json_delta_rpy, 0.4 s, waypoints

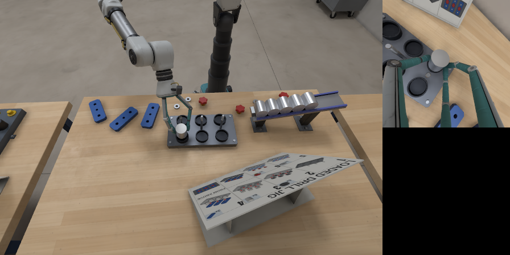R 628 -457 85, 58 -4 -81, -7 -100 0, 26, tips 0 -52 199, 3 0 199, -4 0 199. Base. Camera 1007 -473 679, -53 12 -84, 26 96 -3

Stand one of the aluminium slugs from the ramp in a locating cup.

{"arm": {"position": {"x": 2.7, "y": 0.7, "z": -9.6}, "rotation": {"roll": 0.4, "pitch": 1.9, "yaw": 0.0}, "grip": 0.30, "thumb": {"thumb_x": 0.0, "thumb_y": 28.9, "thumb_z": -3.8}, "index": {"index_x": -36.6, "index_y": -19.4, "index_z": -21.9}, "middle": {"middle_x": 35.8, "middle_y": -18.4, "middle_z": -20.9}}, "base": {"forward": -0.2, "left": 0.0, "turn_left": 0.0}}
